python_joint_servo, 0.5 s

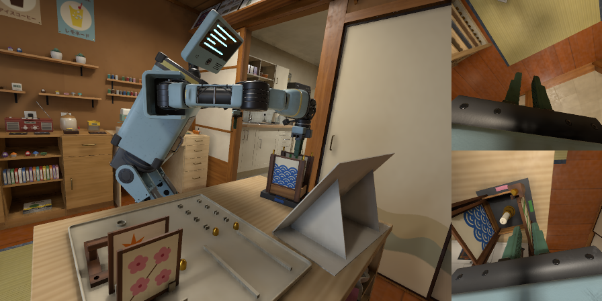R joints 121 26 -95 67 95 -88 79, 629 -189 195, 0 1 -100, 62 79 0, 20. L joints 113 86 -76 121 95 -99 35, 380 433 239, 0 0 -100, -1 100 0, 20. Torso joints 401. Base. Camera 265 -1092 360, 4 98 -19, 100 -2 9
right.servo_j([2.110, 0.448, -1.653, 1.168, 1.651, -1.540, 1.382])
right.gripper.move(0.020)
left.servo_j([1.980, 1.509, -1.322, 2.113, 1.661, -1.731, 0.618])
left.gripper.move(0.020)
torso.move(0.401)
base.move(0.000, 0.000, 0.000)

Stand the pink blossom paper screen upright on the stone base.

right.servo_j([2.191, 0.691, -1.625, 1.451, 1.681, -1.622, 1.284])
right.gripper.move(0.033)
left.servo_j([1.979, 1.509, -1.323, 2.113, 1.660, -1.730, 0.618])
